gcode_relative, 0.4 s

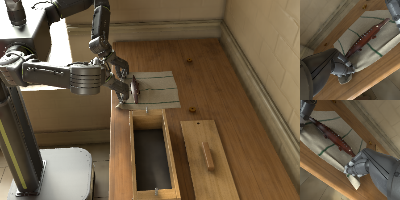R 434 -89 13, -2 0 -100, 100 -1 -2, 0, tips 13 33 106, 18 42 105, 3 41 106, -11 38 102, -23 39 92. L 437 79 13, -2 0 -100, -100 0 2, 0, tips 12 -36 105, 17 -41 105, 3 -42 106, -11 -38 102, -23 -40 92. Base. Camera 474 -1210 893, 6 78 -62, 100 -8 0

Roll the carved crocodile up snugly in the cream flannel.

T1 M100 (thumb) 3.1 17.8 -10.4
T1 M100 (index) -1.4 -8.9 -4.9
T1 M100 (middle) 0.5 -5.8 -2.9
T2 M100 (thumb) 0.9 -5.2 -3.2
T2 M100 (index) -0.4 2.5 -1.5
T2 M100 (middle) 0.0 1.2 -0.6
